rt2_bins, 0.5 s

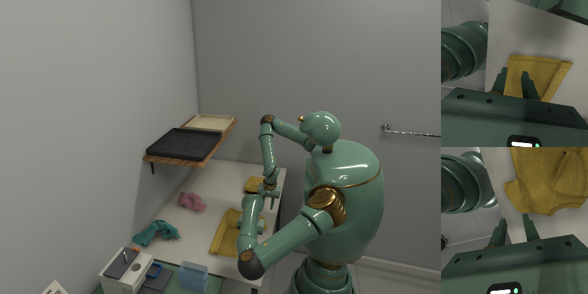R 318 -105 110, 5 0 -100, 100 0 5, 34. L 355 152 99, 5 0 -100, 100 0 5, 30. Base. Camera 170 1057 1010, 29 -85 -43, -95 -30 -3

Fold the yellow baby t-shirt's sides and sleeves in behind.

0 129 131 109 128 124 128 162 126 129 106 128 126 128 185 128 128 128
